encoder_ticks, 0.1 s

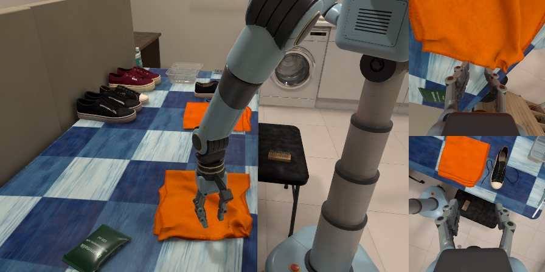R joints 47 5 74 29 -108 -61, 620 -190 1118, 18 39 -90, 94 -35 3, 75. L joints -61 71 91 68 -33 -16, 65 592 814, -8 1 -100, -32 -95 1, 34. Torso joints 603. Camera -406 968 1391, 70 -52 -49, -59 -81 1
2580,2104,2886,2375,818,1349,75,1354,2853,3082,2824,1669,1863,34,603

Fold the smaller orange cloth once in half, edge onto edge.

2579,2104,2886,2375,818,1350,75,1391,2850,3023,2907,1667,1657,34,603
